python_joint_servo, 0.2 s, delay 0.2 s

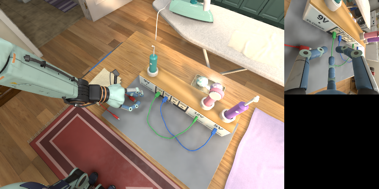R joints -4 45 115 60 -42 42, 574 -103 106, 56 -54 -63, -37 -84 39, 27, tips 0 -21 146, 18 10 146, -19 11 146. Torso joints 322. Base. Camera 364 -270 661, 37 25 -89, 51 -86 -3
arm.servo_j([-0.072, 0.792, 2.004, 1.055, -0.732, 0.728])
arm.gripper.move(0.027)
arm.move_thumb(0.000, -0.021, 0.146)
arm.move_index(0.018, 0.010, 0.146)
arm.move_middle(-0.019, 0.011, 0.146)
torso.move(0.322)
base.move(0.000, 0.000, 0.000)

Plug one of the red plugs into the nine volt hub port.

arm.servo_j([-0.151, 0.843, 1.883, 1.392, -0.793, 0.597])
arm.move_index(0.018, 0.010, 0.147)
